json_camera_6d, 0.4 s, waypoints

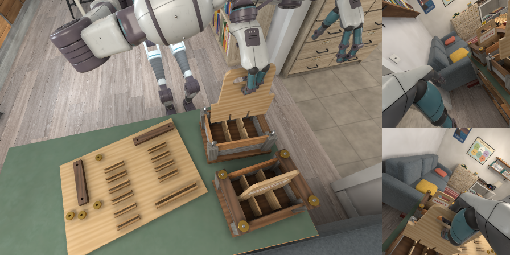R 169 -128 549, 8 52 85, 11 85 -52, 3, tips 21 44 153, 33 66 155, 10 68 155. L 512 -303 684, 8 50 86, -34 -80 49, 119, tips 21 14 152, 30 -130 154, 6 -130 154. Camera 1523, -7 -50 -86
{"right": {"position": [0.169, -0.128, 0.549], "rotation": [0.991, -0.136, -0.013, 0.109, 0.846, -0.522], "gripper": 0.003, "thumb": [0.021, 0.044, 0.153], "index": [0.033, 0.066, 0.155], "middle": [0.010, 0.068, 0.155]}, "left": {"position": [0.512, -0.303, 0.684], "rotation": [-0.937, 0.334, -0.105, -0.341, -0.800, 0.494], "gripper": 0.119, "thumb": [0.021, 0.014, 0.152], "index": [0.030, -0.130, 0.154], "middle": [0.006, -0.130, 0.154]}}

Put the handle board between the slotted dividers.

{"right": {"position": [0.171, -0.115, 0.576], "rotation": [0.992, -0.129, -0.013, 0.103, 0.842, -0.529], "gripper": 0.000, "thumb": [0.026, 0.071, 0.143], "index": [0.030, 0.051, 0.148], "middle": [0.008, 0.056, 0.149]}, "left": {"position": [0.512, -0.304, 0.684], "rotation": [-0.937, 0.334, -0.105, -0.341, -0.800, 0.495], "gripper": 0.119, "thumb": [0.021, 0.014, 0.152], "index": [0.030, -0.130, 0.154], "middle": [0.006, -0.130, 0.154]}}
